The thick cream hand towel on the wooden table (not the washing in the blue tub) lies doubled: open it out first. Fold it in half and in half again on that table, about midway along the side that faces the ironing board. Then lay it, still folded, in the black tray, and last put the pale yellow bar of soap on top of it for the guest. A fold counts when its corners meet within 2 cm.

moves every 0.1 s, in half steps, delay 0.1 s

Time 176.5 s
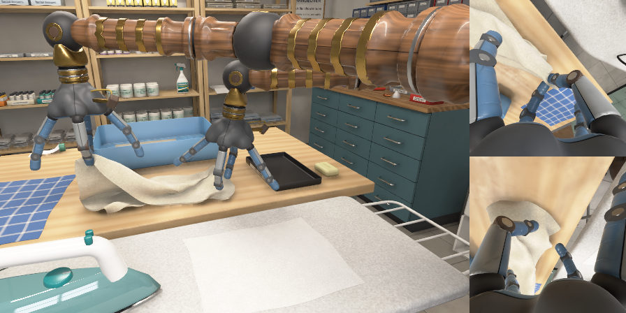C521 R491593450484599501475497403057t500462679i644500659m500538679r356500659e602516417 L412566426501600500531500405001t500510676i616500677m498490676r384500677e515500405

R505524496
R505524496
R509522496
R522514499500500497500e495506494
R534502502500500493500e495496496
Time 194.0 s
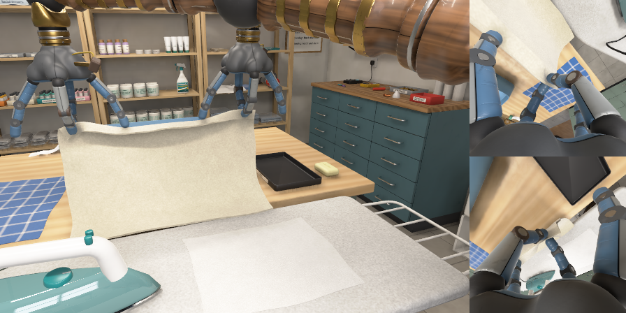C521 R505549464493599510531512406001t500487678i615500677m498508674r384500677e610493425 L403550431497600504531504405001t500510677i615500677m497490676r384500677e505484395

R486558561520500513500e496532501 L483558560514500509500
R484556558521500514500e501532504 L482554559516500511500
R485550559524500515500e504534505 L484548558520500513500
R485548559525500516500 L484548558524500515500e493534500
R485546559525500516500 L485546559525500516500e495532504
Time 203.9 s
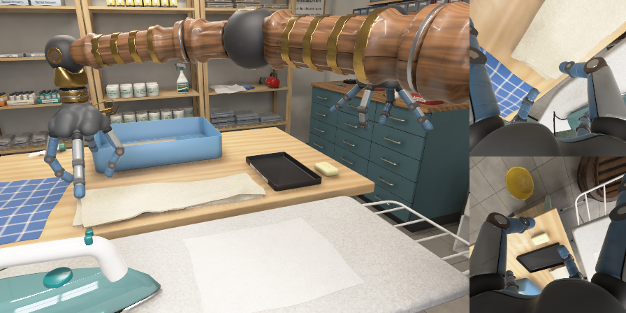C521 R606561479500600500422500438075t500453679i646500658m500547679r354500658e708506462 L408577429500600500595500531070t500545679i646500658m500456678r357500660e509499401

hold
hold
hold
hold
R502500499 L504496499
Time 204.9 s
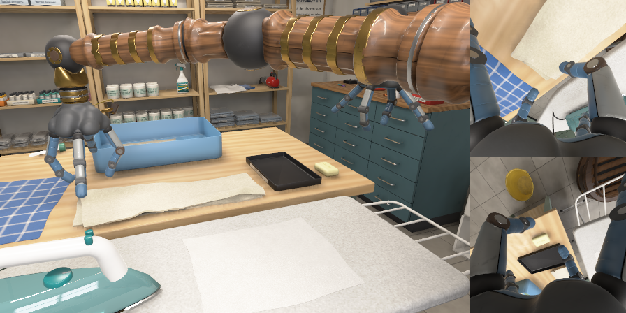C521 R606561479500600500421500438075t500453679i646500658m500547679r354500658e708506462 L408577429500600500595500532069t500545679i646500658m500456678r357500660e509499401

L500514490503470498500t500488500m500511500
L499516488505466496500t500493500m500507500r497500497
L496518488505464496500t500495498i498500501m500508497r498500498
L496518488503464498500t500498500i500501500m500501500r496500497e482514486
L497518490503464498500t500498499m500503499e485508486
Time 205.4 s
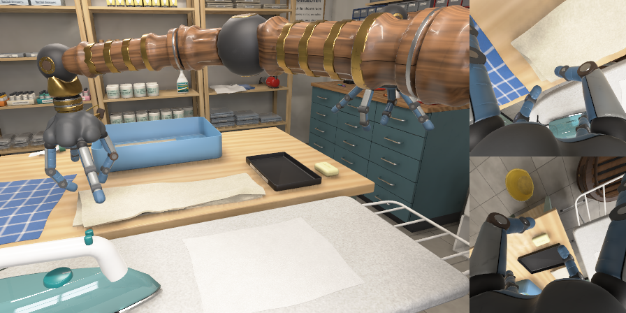C521 R606561479500600500421500438075t500453679i646500658m500547679r354500658e708506462 L407582427503600503580496560044t500532678i645500659m500468677r358500661e507502399

L497516490505464496500t500491496i496500503m500513495r499500499
L498516487505462496500t500499501i500499500m500500501r498500498
L496516488503462498500t500499500m500501500r500500499
L497516490503464498500t500494498i497500503m500508497r504500503
L497516490503468498500t500501500i501500499m500500501r499500499
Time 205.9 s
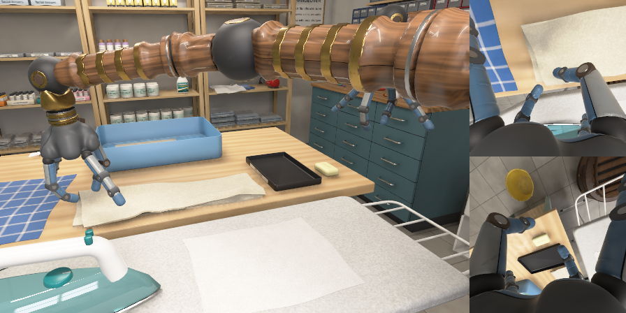C521 R606561479500600500421500438075t500453679i646500658m500547679r354500658e708506462 L405588424504600508553491584037t500528678i645500658m500472677r356500659e504504397

L500516493503474498500t500496499i496500503m500506498r503500503
L502516493502480499500t500506503i503500497m500492504r497500498
L504518495
L503520498501496502500t500505502m500494503
L502522499r499500499e490514493
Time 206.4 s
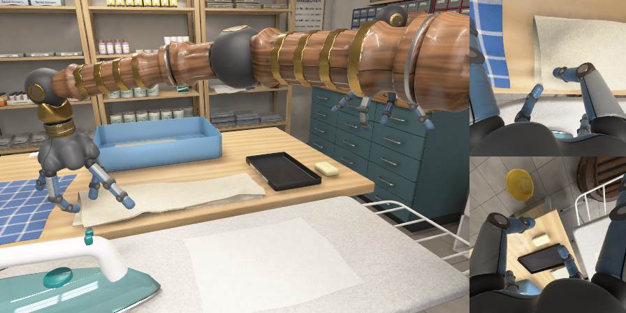C521 R606561479500600500421500438075t500453679i646500658m500547679r354500658e708506462 L404593423504599510536489593038t500529678i645500658m500471678r354500658e503507396

L503524498
R502498499 L503524498
L503524498500500500500t500502500m500498500
L503514500500496500500r498500498
L502502503500492500500t500502500m500497500
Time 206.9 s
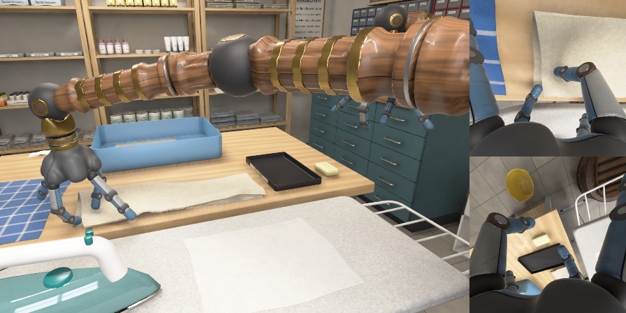C521 R606561479500600500421500438075t500453679i646500658m500547679r354500658e708506462 L404601423504599510535489593041t500531679i646500658m500470678r356500659e503511396

L504498505498492501500t500504500m500494501
L502498503498492501500m500494501
L502498506498492501500t500506501m500492501
L502498506500492500500t500506501m500492501
L502498503500492500500t500507501m500491501
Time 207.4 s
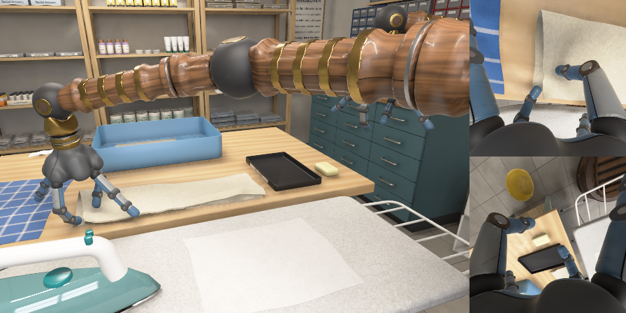C521 R606561479500600500421500438075t500453679i646500658m500547679r354500658e708506462 L404601425503600509528491596052t500536679i646500658m500465678r356500659e503512396

L503496500498494501500t500506500m500492501
L503480500m500493501
L503460500500498500500m500494501
L504446499t500496499i499500501m500504499r499500499e496472498
L503446498t500489497i495500505m500515495r501500501
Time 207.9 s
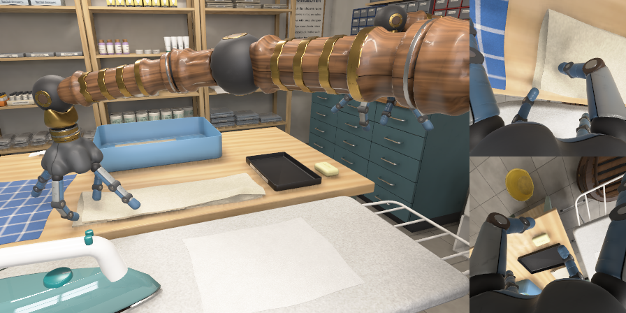C521 R605561480500600500421500438075t500453679i646500658m500547679r354500658e708506462 L404595425502600508523491597067t500543679i646500658m500456679r356500659e503510396

L503450498t500497500i500501500m500504500r498500498
L504460499t500495498i498500502m500508497r499500499
L503476500t500504502i503500497m500495503r497500497
Li502500498r496500497
hold
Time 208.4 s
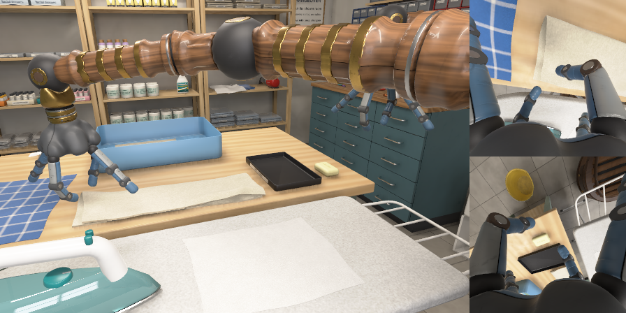C521 R606561479500600500421500438075t500453679i646500658m500547679r354500658e708506462 L404586426502600508524491597053t500537678i644500659m500464678r357500661e504504397

Lr497500497
L503496498500502500500t500502500m500497500
L504500499501514502500t500504500m500496500
L504504502501526502500
L502504506500532500500
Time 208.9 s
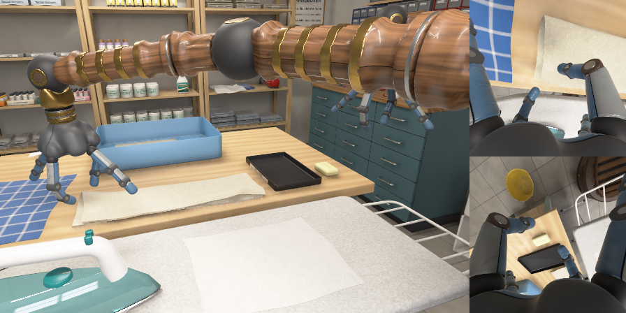C521 R606561479500600500421500438075t500453679i646500658m500547679r354500658e708506462 L404586426502600508531491595063t500541679i646500657m500459679r354500657e504504397

L501504504500536500500
L502506503501536502500e481510485
L502506503500536503500
L502506506500536503500
L504508505501536502500
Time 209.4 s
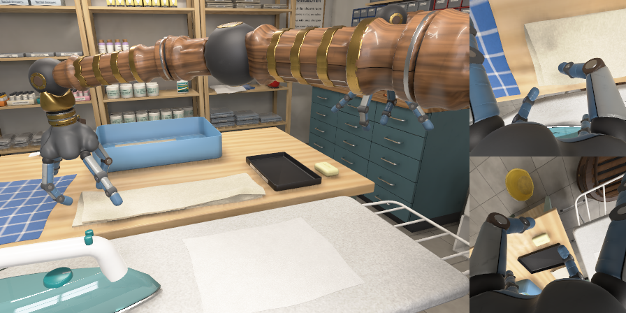C521 R605561479500600500421500438075t500453679i646500658m500547679r354500658e708506462 L403589427504600507561492579066t500543679i646500657m500458679r354500657e501506394

L502504503501536502500
L501504504498536501500
L501506504498536501500
L502506503501536502500
L505506504501536502500
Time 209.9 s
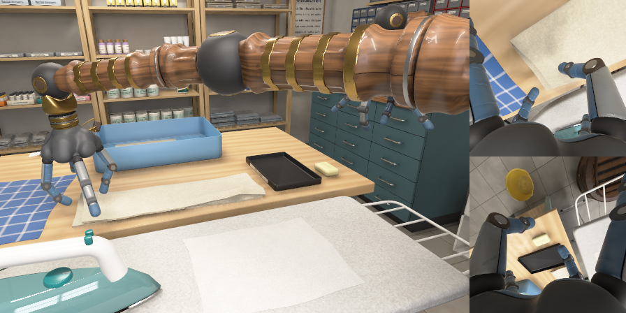C521 R605561479500600500421500438075t500453679i646500658m500547679r354500658e708506462 L403591429505600504585493552066t500543679i646500657m500458679r354500657e498509391

L505506504501532502500
L504510502501522502500
L503514500500512500500e481512475
Re496500501 L503520498500506500500
L503522498503502500500
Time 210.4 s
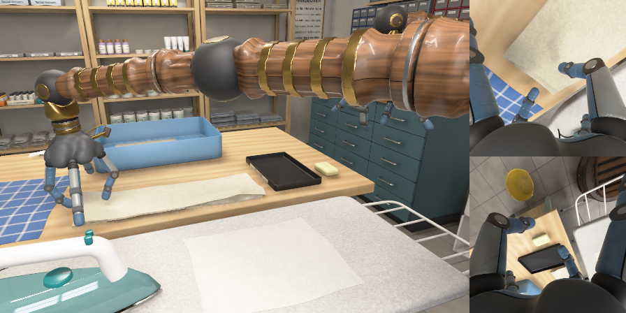C521 R606561479500600500421500438075t500453679i646500658m500547679r354500658e708506462 L403596431506600503595493532066t500543679i646500657m500458679r354500657e495511388

L506526495
L508528497t500498500m500502500
L506512498t500496499i499500501m500506498r501500501
L506500498t500498500i501500500m500503500r500501500
Lt500495498i499500501m500506498r501500501
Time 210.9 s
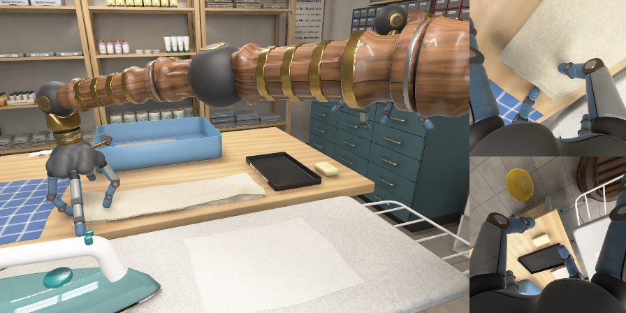C521 R606561479500600500421500438075t500453679i646500658m500547679r354500658e708506462 L403601431506600504595493531061t500541679i646500658m500461678r354500658e494514387

L506500498t500488495i495500505m500516493r506500505
L508500497503500500500t500480491i492500507m500528487r508500506
L508498497t500480491i491500507m500527486r508500506
L506496498t500486494i491500507m500518491r508500506
L507496500500500500500t500492498i492500506m500509497r508500506
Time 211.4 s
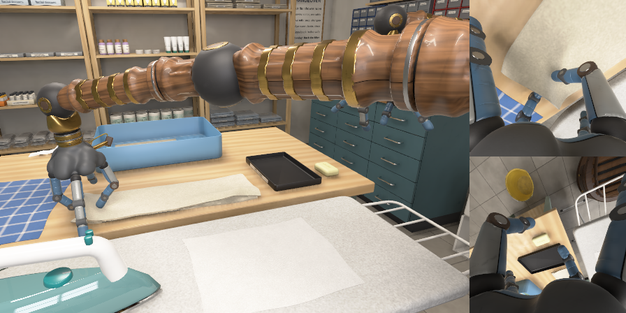C521 R605561480500600500421500438075t500453679i646500658m500547679r354500658e708506462 L404602431506600506595492531015t500521670i638500665m500487666r362500664e496514388

L509496498500500497500i492500505m500504500r508500505
Lt500494499i494500504m500505500r508500505
L506496498502500499500t500491498i495500503m500508499r508500505
L508496497t500492500i494500504m500504502r508500505
L508496497502498499500t500494501m500501504r509500505
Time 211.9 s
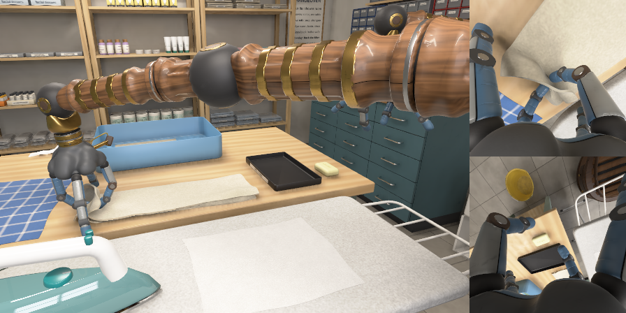C521 R605561479500600500421500438075t500453679i646500658m500547679r354500658e708506462 L404602431508599506595490531007t500518673i628500671m500492668r374500672e495514387

L508498497503498498500i496500502m500500504
L508500497503500498500t500497500i504500497m500497504r497500498
L508500497503500498500t500499500i511500493m500494505r484500490
L508500497503500498500t500502502i521500485m500492506r477500485
L508500497505500496500t500502503i518500486m499492504r479500485
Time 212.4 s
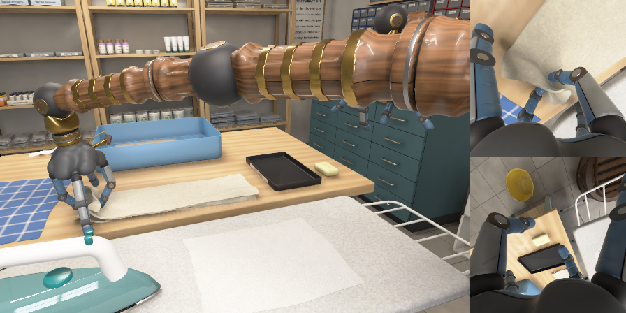C521 R605561479500600500421500438075t500453679i646500658m500547679r354500658e708506462 L405601431510599509594488532010t500515675i631500670m500486675r371500670e495514387

L509498498505500496500t500496500i509500492m500503498r490500493
L509498498505500496500t500490496i499500501m500515491r503500503
Lt500487493i492500506m500521487r508500506
Lm500518489r508500506
Lt500487492i492500506m500520487r508500506
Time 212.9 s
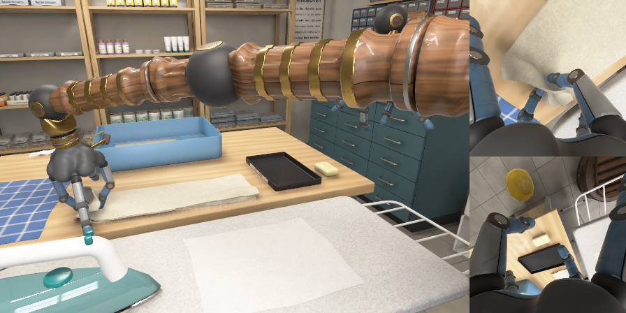C521 R606561479500600500421500438075t500453679i646500658m500547679r354500658e708506462 L406601432513598512594484531006t500511676i638500664m500486675r363500665e493514386

Lt500485491i492500505m500523485r508500505
Lt500485490i492500505m500523484r508500505
Li492500505r508500505
Li492500505m500523484r508500505
Li491500505r508500505
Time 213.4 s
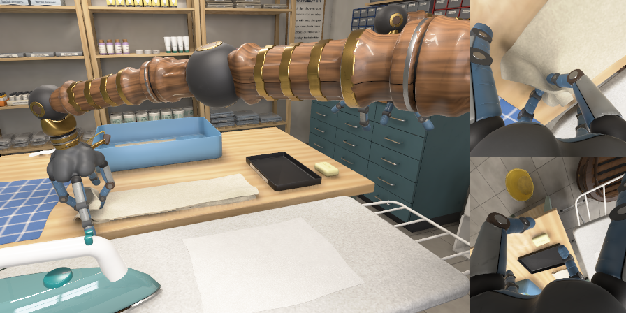C521 R606561479500600500421500438075t500453679i646500658m500547679r354500658e708506462 L406601432513598512594484531005t500510675i627500671m500486675r373500672e493514386

Li492500504r505500503
Li494500503
Li495500502
L505494496
L514476499497500502500
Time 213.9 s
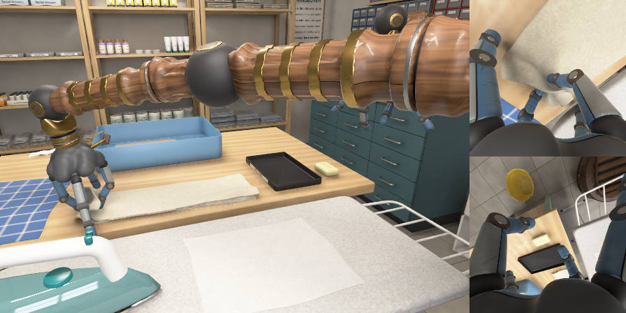C521 R606561479500600500421500438075t500453679i646500658m500547679r354500658e708506462 L406601432513598512594484531005t500510675i617500677m500486675r380500676e493514386

L525456503494500502500
L533440507492502503500
L535434506491502504500
L540436510490502503500
L543440510491500504500
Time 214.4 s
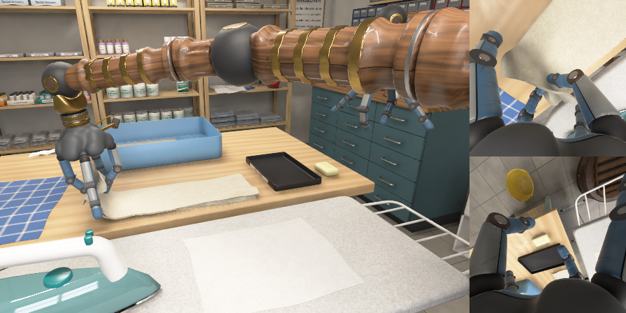C521 R606561480500600500421500438075t500453679i646500658m500547679r354500658e708506462 L412588433510599507594488531004t500510675i615500677m500487675r380500676e503506397

L552444513492500506500e562464546
L565446519495500506500
L573446523494502509500
L575448523494502509500
L578460524494500509500
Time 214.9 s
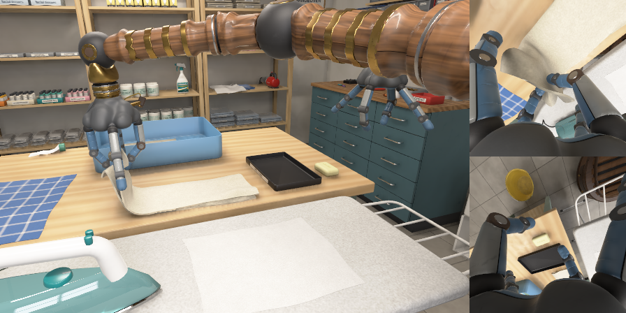C521 R606561480500600500421500438075t500453679i646500658m500547679r354500658e708506462 L428574438503600502595497531004t500510675i615500677m500487675r380500676e525495411

L580470522494500512500e596490540
L584480524492500513500e605494536
L588490526492500513500e609504531
L588496526494500515500e608514526
L587496525492500516500m500523485e610518519
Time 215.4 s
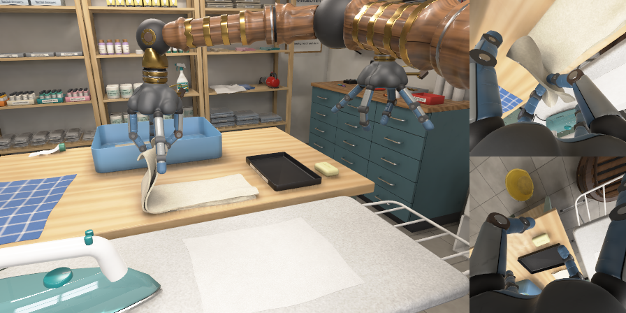C521 R606561480500600500421500438075t500453679i646500658m500547679r354500658e708506462 L450569445491600498594510531004t500510675i615500677m500487675r380500676e555491422

L580502522492500516500e605528513
L574508522493500518500e594532509
L569516521492500519500e591542504
L566520520492500519500e587548499
L563524520493500520500e588556494
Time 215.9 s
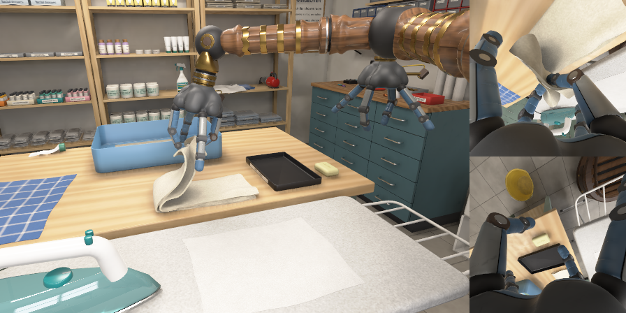C521 R606561480500600500421500438075t500453679i646500658m500547679r354500658e708506462 L470571451474596492591527530004t500510675i615500677m500486675r380500676e586497425

L562526518493500520500e583560490
L558530516493500520500e575562486
Re496500501 L551532514491500522500
L547536512491500522500
L545538513493500520500
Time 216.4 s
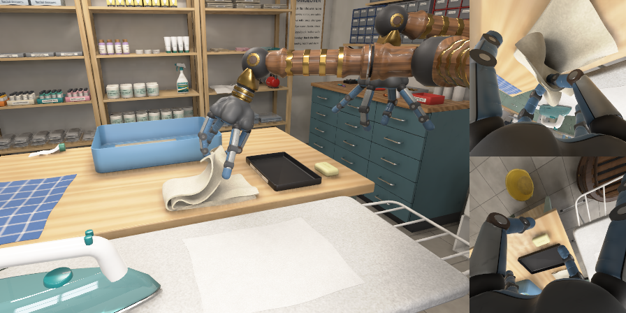C521 R606560480500600500421500438075t500453679i646500658m500547679r354500658e708506462 L485579456455588485584547528004t500510675i615500677m500486676r380500676e609512421

L541538511493500518500
L536532511495500514500
L530530507496500511500
L524526505497500510500
L512514503
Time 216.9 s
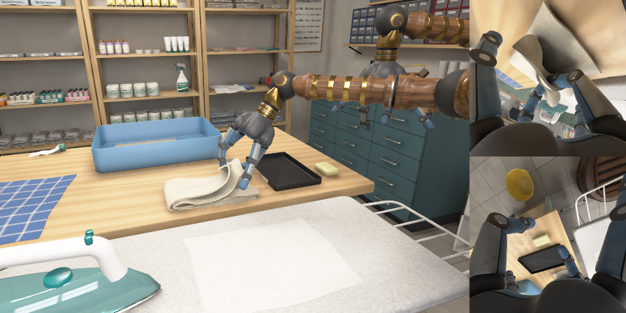C521 R606561480500600500421500438075t500453679i646500658m500547679r354500658e708506462 L495588459443580481576560525004t500510675i615500677m500486676r380500676e622529414

hold
hold
L500500497
hold
hold
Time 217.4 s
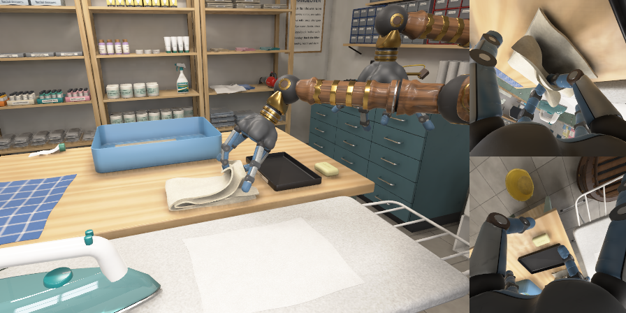C521 R606561480500600500421500438075t500453679i646500658m500547679r354500658e708506462 L496590460442579481575561525004t500510675i615500677m500486676r380500676e623532413

L498500497
L495500496
L495500496
hold
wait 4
L503500498501500494500t500488492i502500499m500522485r499500499
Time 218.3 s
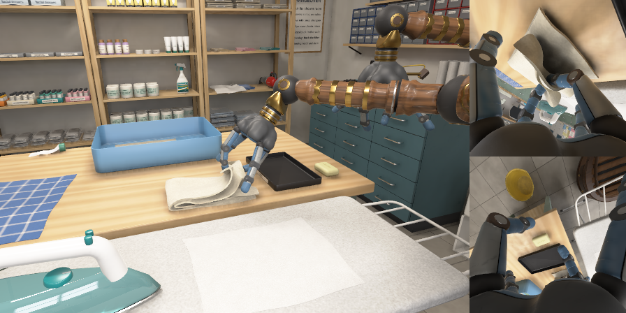C521 R606561480500600500421500438075t500453679i646500658m500547679r354500658e708506462 L496590460442579481575561525004t500510674i615500677m500486676r380500676e623532413

L507498500504500489500t500500498i512500494m500509493r490500494
L508496501505500486500t500517503i517500491m500489501r485500491e490464513
L508498501505500486500t500520503i523500486m500480503r478500485
L508498501505500486500t500524504m500477504r482500486
L508496501505500486500t500513502i515500489m500485503
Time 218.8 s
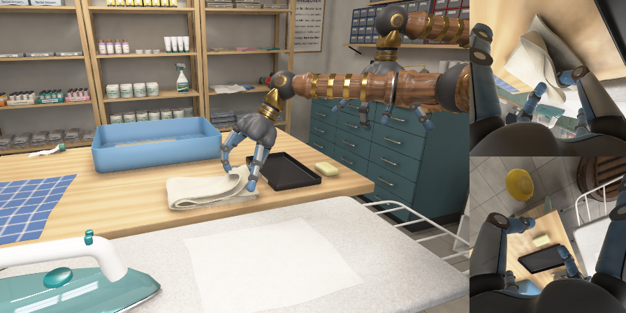C521 R606561480500600500421500438075t500453679i646500658m500547679r354500658e708506462 L498590460449585483580553527024t500523677i631500669m500479676r365500667e622525415

L508498501505500486500t500505501m500494501
L508500501505500484500r496500496
L509500498505500484500
L510498500505500486500r496500496
L517496502506500485500r495500496
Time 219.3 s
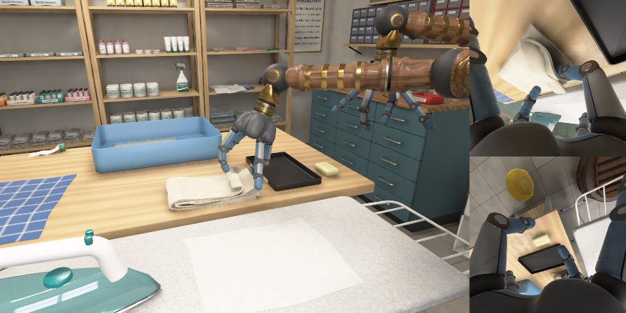C521 R606561480500600500421500438075t500453679i646500658m500547679r354500658e708506462 L501590461461591487587541529051t500535679i646500658m500465679r357500660e619518418

L525494506507500482500
L529494508507500480500r497500497e477464510
L528494507507500480500e477458510
L525492506505500481500
L528490507505500481500
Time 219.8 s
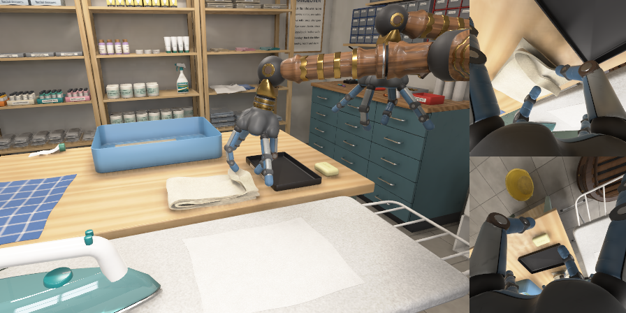C521 R606561480500600500421500438075t500453679i646500658m500547679r354500658e708505462 L509589464477597493592524530051t500535679i646500658m500465679r354500657e616508419

L529480508507500482500
L530476507507500482500
L532466509507500482500
L534458509505500484500
L534450509503500488500e492458499
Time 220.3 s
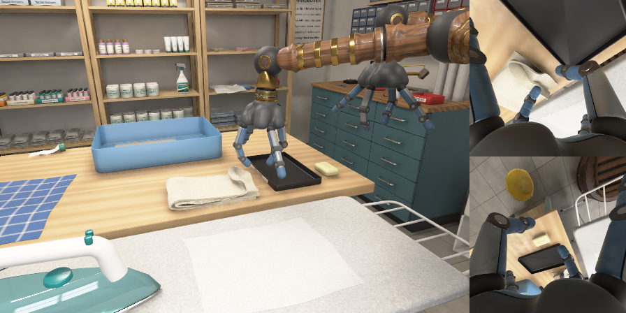C521 R606561480500600500421500438075t500453679i646500658m500547679r354500658e708506462 L518584467493600498595507531051t500535679i646500658m500465679r354500657e614498419

L530448507501500492500
L525454506
L518466504
L508480501
hold
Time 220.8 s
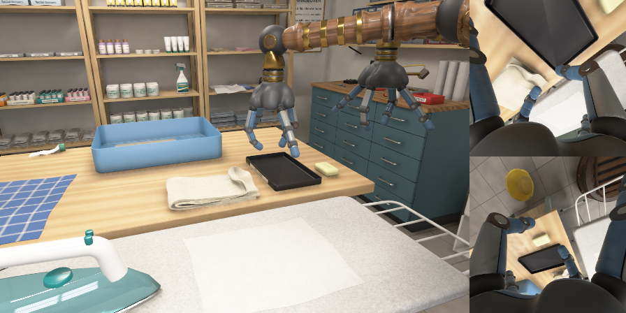C521 R606561480500600500421500438075t500453679i646500658m500547679r354500658e708506462 L526572469500600500595500531051t500535679i646500658m500465679r354500657e617490417

hold
hold
hold
hold
L492500493502508499500
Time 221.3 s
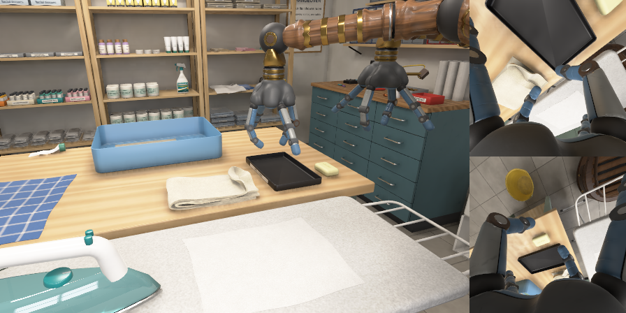C521 R606561480500600500421500438075t500453679i646500658m500547679r354500658e708506462 L526571470500600499595500531051t500535679i646500658m500465679r354500657e617489417

L483500488502516499500
L474502485500524500500e478498507
L468502484500530500500e473496508
L467500483500532500500e472500509
L464502479500534500500e472502509
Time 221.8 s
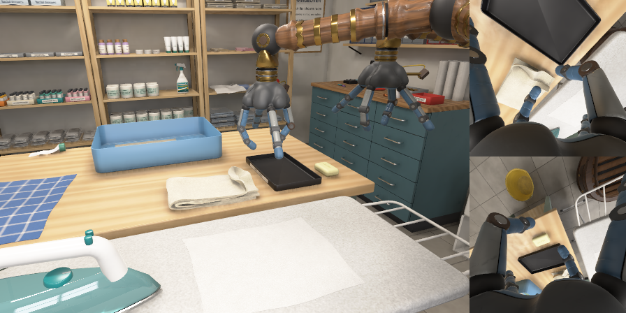C521 R606561480500600500421500438075t500453679i646500658m500547679r354500658e708506462 L520572467500600500599500511051t500535679i646500658m500465679r354500657e613488418

L463502478500536500500e467500510
L464502479500536500500e469502509
L463502481500534500500e464502509
L463502481500534500500e466500508
L461502479500534500500
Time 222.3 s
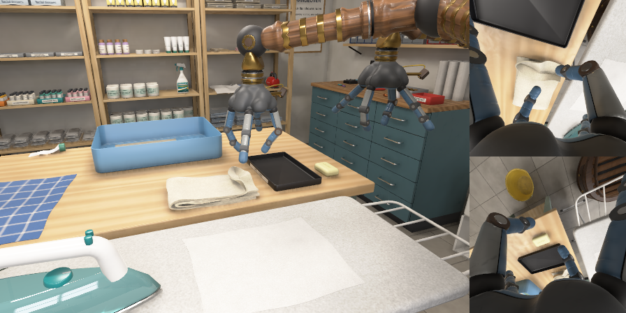C521 R606561480500600500421500438075t500453679i646500658m500547679r354500658e708506462 L510573462500600500597500476051t500535679i646500658m500465679r354500657e606487420

L463502478500536500500
L464502479501536502500
L464502479501534502500e469500506
L464504479500534500500e462498506
L465508481500534500500e460504507
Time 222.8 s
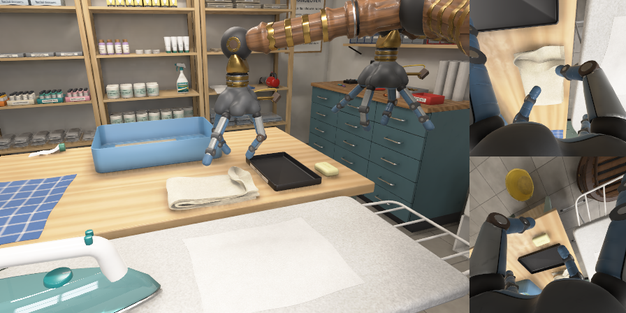C521 R606561480500600500421500438075t500453679i646500658m500547679r354500658e708506462 L500574457500600500583500444051t500535679i646500658m500465679r354500657e598486422

L467526483500534500500e468516507
L468544484500532500500e464528509
L473552488500528500500e469532509
L478552491500524500500e473534508
L490546493500516500500e482532506
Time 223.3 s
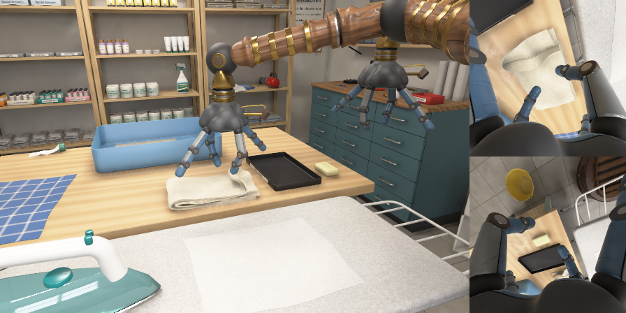C521 R606561480500600500421500438075t500453679i646500658m500547679r354500658e708506462 L492584453501600500562499422051t500535679i646500658m500465679r354500657e590489423

L496538495500506500500e488526504
L502532499e492524503
L507530500500500500500e495526504
L514518502500502500500e506514501
L522504506
